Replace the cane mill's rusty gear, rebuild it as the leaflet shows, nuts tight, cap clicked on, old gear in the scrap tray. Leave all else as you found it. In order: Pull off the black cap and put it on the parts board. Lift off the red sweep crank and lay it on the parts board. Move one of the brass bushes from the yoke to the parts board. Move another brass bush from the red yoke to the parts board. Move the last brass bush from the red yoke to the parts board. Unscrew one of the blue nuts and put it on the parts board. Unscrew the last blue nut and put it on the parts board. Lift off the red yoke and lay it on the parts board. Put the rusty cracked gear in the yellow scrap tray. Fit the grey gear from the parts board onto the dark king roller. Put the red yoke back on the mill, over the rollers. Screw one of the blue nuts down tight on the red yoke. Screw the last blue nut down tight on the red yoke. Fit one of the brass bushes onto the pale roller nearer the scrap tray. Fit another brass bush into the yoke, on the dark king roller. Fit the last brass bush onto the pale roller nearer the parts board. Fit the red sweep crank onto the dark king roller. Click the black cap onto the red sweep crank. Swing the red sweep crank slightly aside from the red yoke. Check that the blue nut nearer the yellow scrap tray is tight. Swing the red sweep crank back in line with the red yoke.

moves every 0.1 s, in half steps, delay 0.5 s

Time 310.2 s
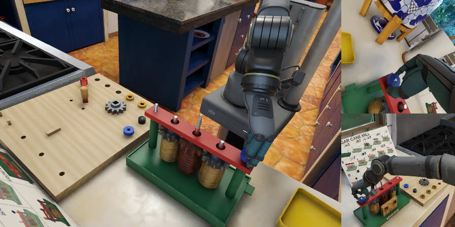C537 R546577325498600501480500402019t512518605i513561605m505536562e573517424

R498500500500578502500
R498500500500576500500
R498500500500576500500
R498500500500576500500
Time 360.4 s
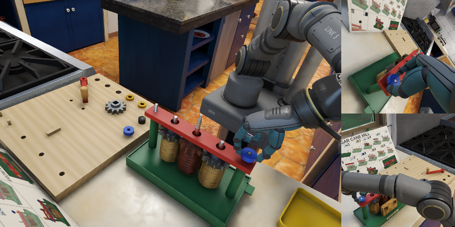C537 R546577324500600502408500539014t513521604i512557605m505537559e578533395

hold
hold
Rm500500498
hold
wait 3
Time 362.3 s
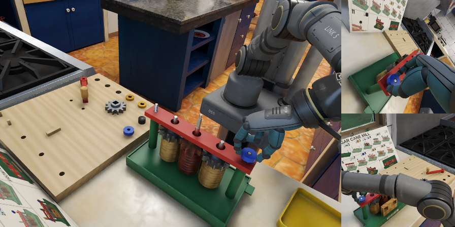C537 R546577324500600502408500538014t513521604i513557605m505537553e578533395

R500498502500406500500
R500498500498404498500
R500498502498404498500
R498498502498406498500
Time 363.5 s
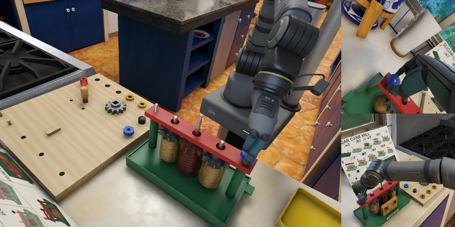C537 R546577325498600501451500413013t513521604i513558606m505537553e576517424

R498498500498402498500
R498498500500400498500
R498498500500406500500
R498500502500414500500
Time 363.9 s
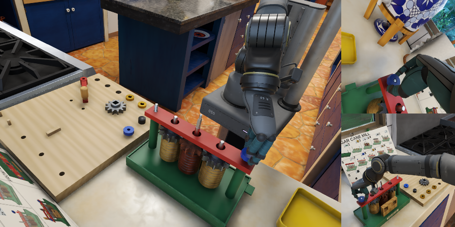C537 R546577325498600500499500400013t513521604i513558606m505537553e572518423

R498500502500422500500
R498500502500424500500
R498500502500440500500
R498500502500464500500
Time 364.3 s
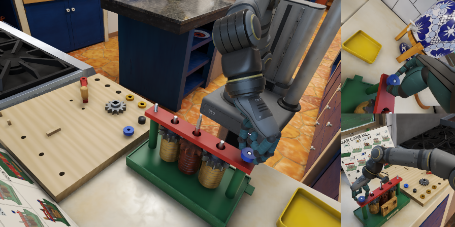C537 R546577325499600499555500417014t513521605i513557605m505537553e563522417

hold
R498500502
hold
hold
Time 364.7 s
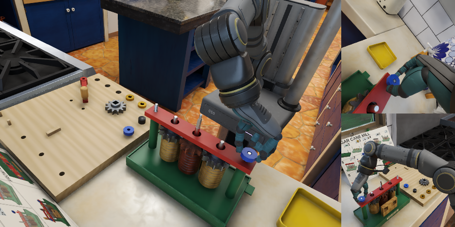C537 R545577325500600498588499452014t514521605i513557606m505537553e554531407

R498498502
hold
hold
R498496502
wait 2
R498498502
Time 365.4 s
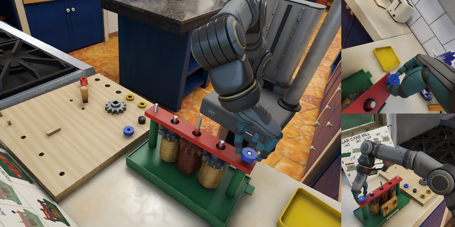C537 R545577325500600498592499461014t514521605i513557606m505537553e552535404

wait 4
Rt498510497m500501499
hold
hold
hold
Rt500510498
hold
R500500502
hold
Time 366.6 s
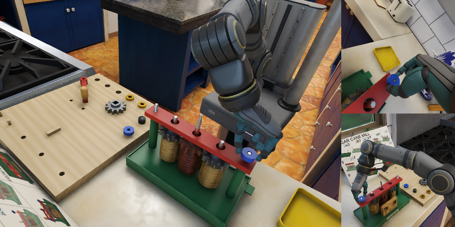C537 R545577325500600498592499461014t513521604i513557606m505538552e552535404

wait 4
Rt500507498i501493498
Rt500502500i500498500
Rt500499500i500501500
Rt500499500i500501500
Rt500498500i500502500
Rt500497500i500502500
Rt500497500i500503500
Rt500498500m500499503
Rm500499506
Rm500499507
Rm500499506
Rm500500504
Ri500499500m500500503
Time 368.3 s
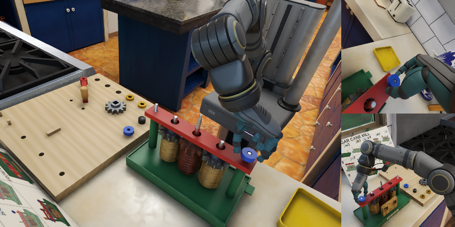C537 R545577325500600498592499461020t513517605i512561606m505538552e552535404

hold
hold
hold
hold
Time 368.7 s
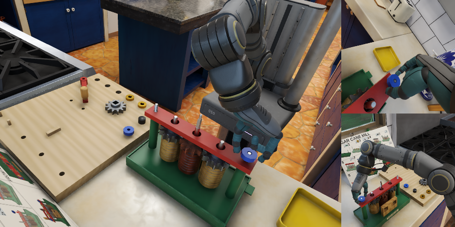C537 R545577325500600498592499461020t513516605i512562606m505536560e552535404

R498498500500508500500
R498498500500530500500
R500498502500552500500
R500498502500566500500
R500498502500572500500
R498500502500574500500
R498500502500576500500
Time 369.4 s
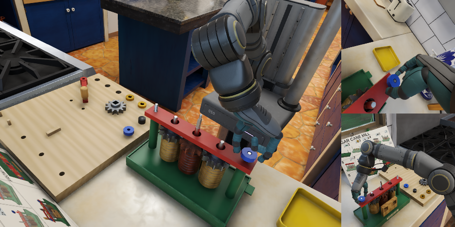C537 R545577325500600498591500459020t513516605i513562606m505536562e552535404

R498500502500576500500
R500498500498576500500
R498498500500574500500
R500498500500574502500
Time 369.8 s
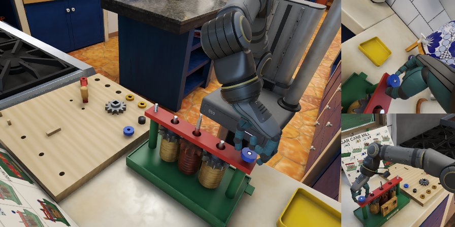C537 R546577325499600499568500427020t513516605i513562606m505536562e557527412

R498498500500574500500
R500498500500574500500
R498498500500572500500
R500498500500568502500
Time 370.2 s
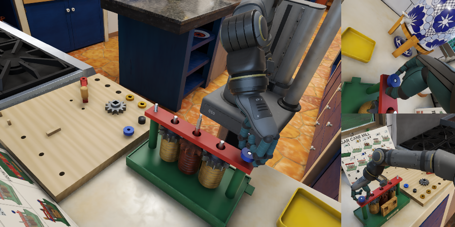C537 R546577325499600499528500404020t513516605i513562606m505536562e566520419

R498498500500566502500
R500500500500566500500
R498500500500570500500
R498500500500574500500
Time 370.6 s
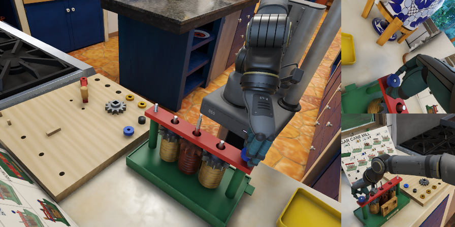C537 R546577325498600500483500401020t513516605i513562606m505536562e573518423

R498498500500576500500
R498500500500576500500
R498498502500576502500
R498500502500576502500
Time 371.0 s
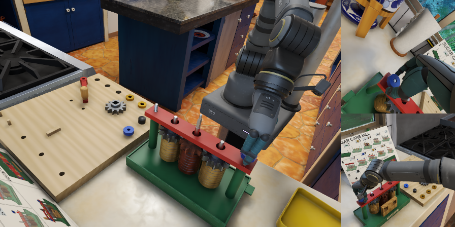C537 R546577325498600501446500416020t513516605i513562606m505536562e576517423

R498500500500576502500
R498500500500576500500
R498500500500576500500
R498500502500574500500
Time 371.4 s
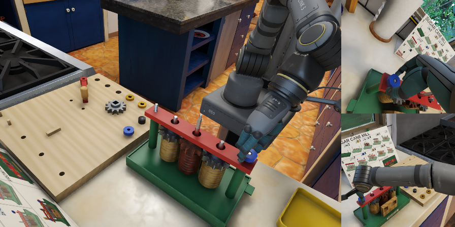C537 R546577325499600502414500449020t513516605i513562606m505536562e577519418

R498500500500572500500
R498500500500564500500
R500500502500542500500
hold
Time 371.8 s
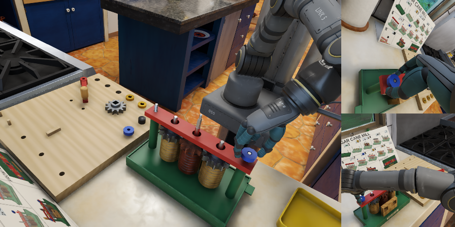C537 R546577324500600502400500493020t513516605i513562606m505536562e578523408

hold
hold
hold
hold
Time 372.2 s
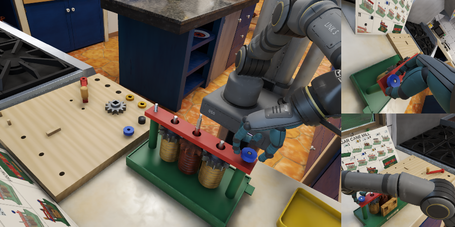C537 R546577324501600502406500535020t513516605i513562606m505536562e579531397

hold
Rt500504500i500495500
Rt500505500i500494500
Rt500505500i500493500
Rt500505500i500498500
Rt500503500i501495499
Rt500507498i501491497m500500499
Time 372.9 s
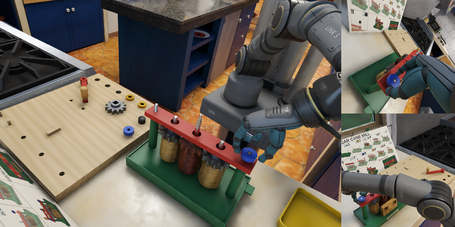C537 R546577324500600502408500539020t513516605i513562606m505536562e579533395

Rt501510497i502487496m500500497
Ri502487496
Rm500500497
R498498500t500510498m500500497
hold
Rm500500497
hold
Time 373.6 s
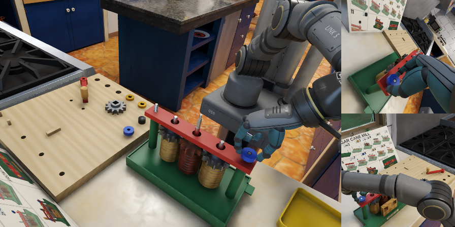C537 R546577324500600502408500539013t513521604i513557605m505536560e579533395

hold
R498498502m500500498
hold
hold
Rm500501499
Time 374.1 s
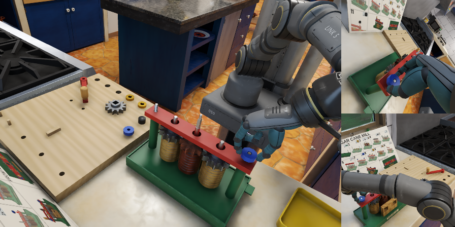C537 R546577324500600502408500539014t513521604i513557605m505536556e579533395

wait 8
R498498502500492500500
R498498500500470500500
R498498500500446500500
R498498502500430500500
R500498502500422500500
R500498502500416500500
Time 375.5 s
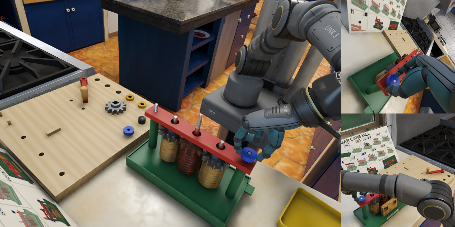C537 R545577324500600502408500539014t513520604i513557605m505537553e579533395

R500498500500410500500
R500498500500406500500
R500498500498404498500
R500498500498404498500
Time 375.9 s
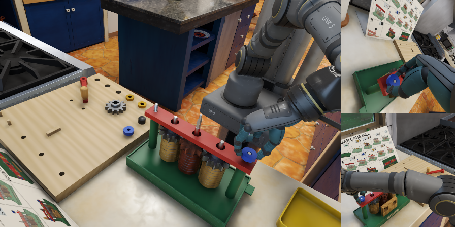C537 R546577324500600502400500508014t513520605i513556605m505537553e579527402

R498496502498406500500
R498496500498416500500
R498496502500426500500
R498498500500434500500
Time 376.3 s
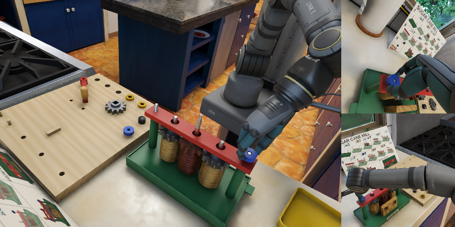C537 R546577324499600502411500454014t513520605i513557605m505537553e578520414

R498498502500434500500
R498500502500428500500
R498500502500416500500
R498500500500406500500
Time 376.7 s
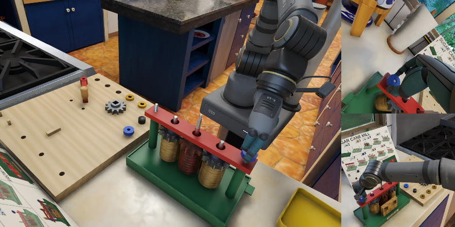C537 R546577325498600501448500415014t512520604i513557605m505537553e576517423

R498498500498402498500
R498498500498400498500
R500498502500400498500t502511497i501489497m500501499
R500500502500406500500
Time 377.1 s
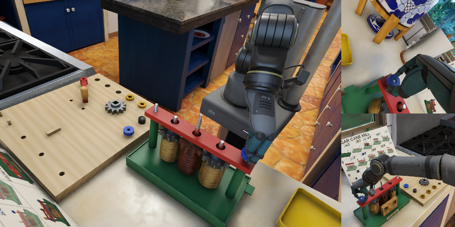C537 R546576325497600500487500401014t512520604i513557605m505537553e574517424

R500500502500416500500
R498500502500424500500
R498500502500428500500
R498500502500444498500
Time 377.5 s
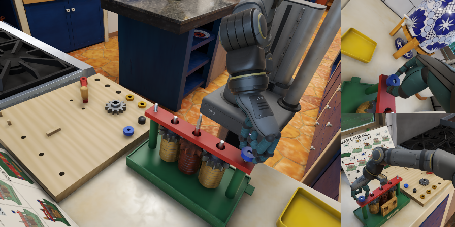C537 R546576325498600498545499411014t512520605i513556605m505537553e565521419

hold
hold
R500500502
hold
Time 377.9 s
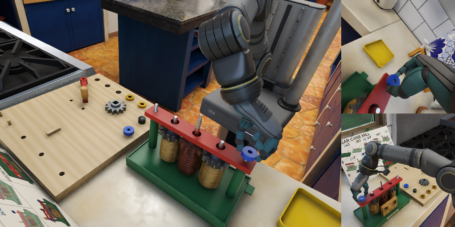C537 R545576325499600497583500444014t513520604i513556605m505538552e556529410

hold
hold
R498496502
hold
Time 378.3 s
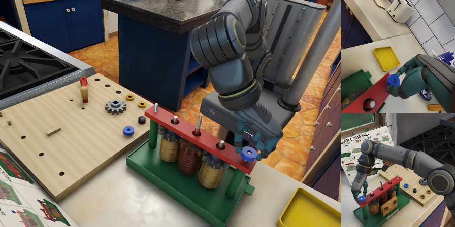C537 R545576325500600497592499461014t513520604i513556605m505538552e552535404

hold
R500496502
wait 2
R498496500
hold
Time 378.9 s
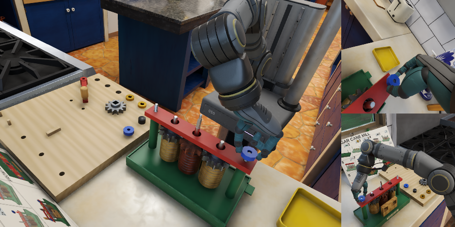C537 R545576325500600497592499461014t513520604i513556605m505538552e552535404

hold
R500498502
R500496502
hold
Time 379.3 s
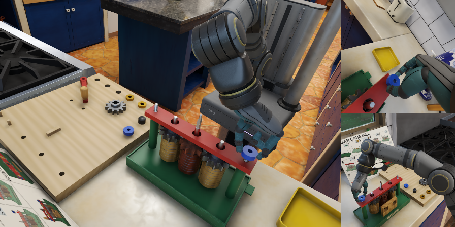C537 R545576325500600497592499461014t513520604i513556605m505538552e552535404

hold
hold
hold
hold
hold
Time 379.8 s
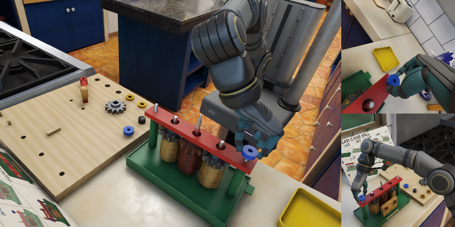C537 R545575325500600497592499461014t513520604i513556605m505538552e552535404

hold
R498496502
R498490502t500511498
R500486500
R500484500
R500484502502500500500
R498486502
R498486502
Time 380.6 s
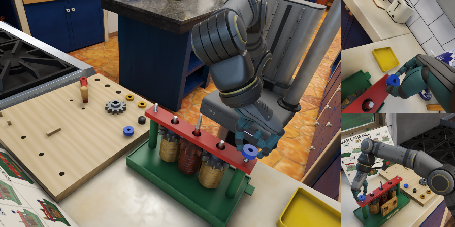C537 R545575325500600497592499461014t513520604i513556605m505538552e552535404

R498486500
R500488502
hold
hold
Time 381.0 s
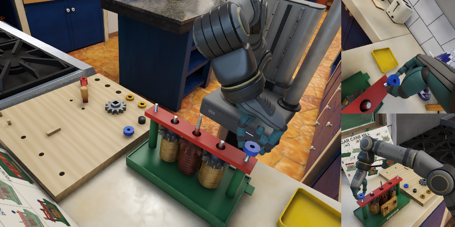C537 R545572325500600498592499461015t512520604i513556605m505538552e552535403

hold
R498498500
R498496500
R498492500
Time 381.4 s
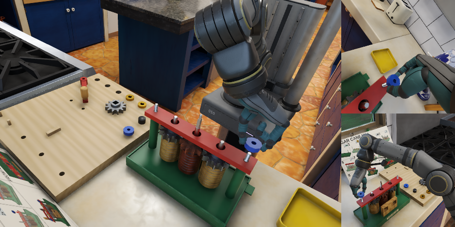C537 R545570325500600498592500461015t512520604i513556605m505538552e552536402

R498488502
R498484502
R498480502
R498474502500504500500
R495470503500510500500
R491468509500516500500
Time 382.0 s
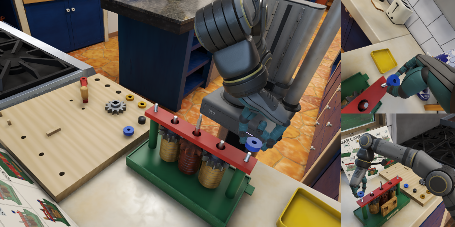C537 R545570325500600498592499461015t512520604i513556605m505538552e552536402

R484468512500520500500
R475472519500524500500
R468476524500526500500
R461484529500528498500
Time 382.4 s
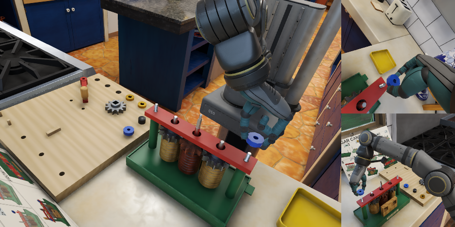C537 R545566325500600498592500460015t512520604i513556605m505538552e552537401

R457492534500530500500
R450496537500534500500
R448498539500536500500
R444500540500536500500
